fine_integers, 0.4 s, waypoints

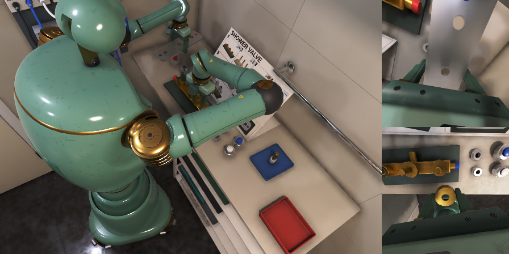R 410 -86 951, 0 0 -100, 0 -100 0, 46. L 615 251 908, 0 0 -100, 0 100 0, 84. Base. Camera -110 -510 1762, 42 36 -84, 71 -70 6
40983,-8613,95094,-31385,-30,-75,4600,61486,25092,90797,29,31404,66,8352,0,0,0

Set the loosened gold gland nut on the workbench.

35388,-20333,92914,-31451,-16,13,3629,61468,25112,90897,30,31397,79,7340,0,-2,-1
